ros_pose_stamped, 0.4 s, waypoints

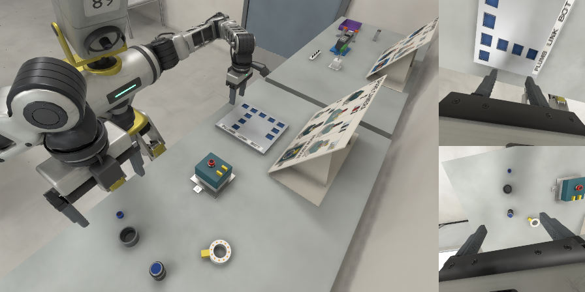R 386 -245 298, 0 0 -100, 0 100 0, 110. L 303 336 112, 0 -1 -100, 0 -100 1, 58. Base. Camera 637 -310 665, -34 55 -76, 82 57 5
right_pose: {position: {x: 0.3861, y: -0.2455, z: 0.2980}, orientation: {x: 0.001, y: 1.000, z: 0.001, w: 0.000}}
right_gripper: {position: 0.1100}
left_pose: {position: {x: 0.3032, y: 0.3361, z: 0.1125}, orientation: {x: 1.000, y: 0.000, z: 0.002, w: 0.004}}
left_gripper: {position: 0.0584}
base: {forward: 0.0000, left: 0.0000, turn_left: 0.000}

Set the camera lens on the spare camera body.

right_pose: {position: {x: 0.3862, y: -0.2455, z: 0.2979}, orientation: {x: 0.001, y: 1.000, z: 0.000, w: 0.000}}
left_pose: {position: {x: 0.2935, y: 0.3681, z: 0.1074}, orientation: {x: 1.000, y: 0.000, z: 0.001, w: 0.000}}
